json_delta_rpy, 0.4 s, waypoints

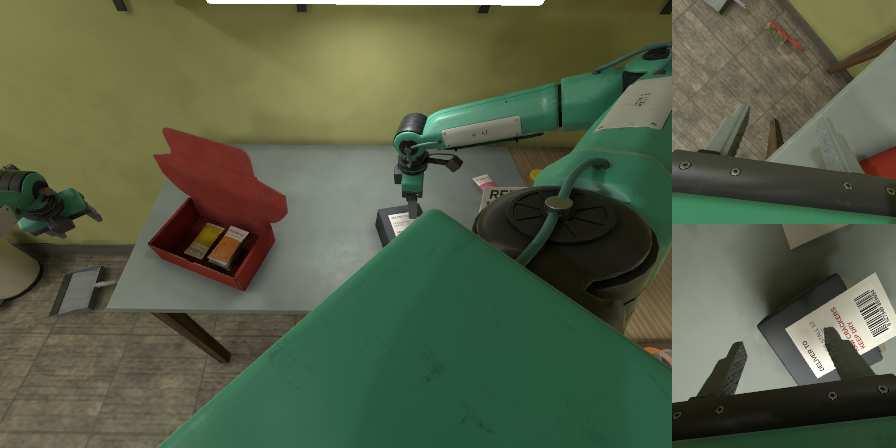R 348 -561 113, -17 -12 -98, -57 82 0, 81. L 848 102 131, 37 -4 -93, -11 -99 0, 70. Base. Head -43 54. Camera 109 -53 733, 43 -40 -81, -69 -73 0

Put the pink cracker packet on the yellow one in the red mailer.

{"right": {"position": {"x": -32.4, "y": -140.0, "z": -8.5}, "rotation": {"roll": -0.1, "pitch": -0.4, "yaw": -25.1}}, "left": {"position": {"x": 0.1, "y": 0.0, "z": -0.1}, "rotation": {"roll": -0.1, "pitch": 0.0, "yaw": 0.0}}}
